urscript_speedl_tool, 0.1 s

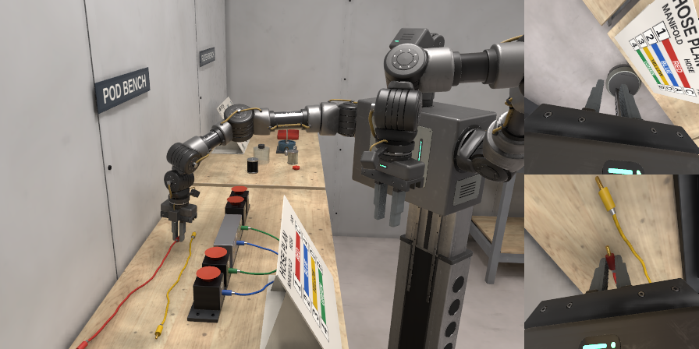R -278 689 1343, -7 100 2, 96 7 -29, 13. L 243 357 786, 0 100 0, -53 0 85, 28. Base. Camera 733, 0 33 94, 100 0 0

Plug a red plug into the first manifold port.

speedl(in_tool([-0.004, -0.005, -0.126, 0.07, -0.01, 0.00]), a=5) # right
rq_move(254) # right
speedl(in_tool([0.000, 0.000, 0.000, 0.00, 0.00, 0.00]), a=5) # left
rq_move(189) # left
set_base([0.000, 0.000, 0.00])
